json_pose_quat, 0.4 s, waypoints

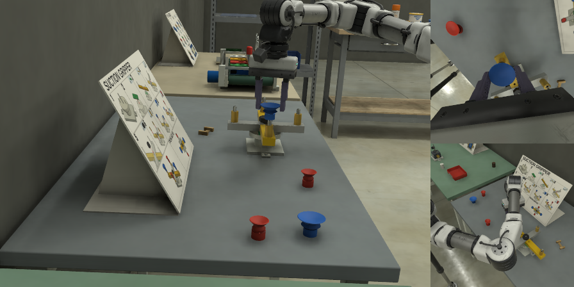R 659 81 155, 0 0 -100, 100 9 0, 49. Base. Camera 352 1271 452, 34 -89 -31, -93 -36 3
{"arm": {"position": [0.659, 0.081, 0.155], "rotation": [0.001, -0.675, -0.738, 0.000], "gripper": 0.049}, "base": [0.000, 0.000, 0.000]}

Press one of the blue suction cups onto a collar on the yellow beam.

{"arm": {"position": [0.659, 0.081, 0.146], "gripper": 0.039}}
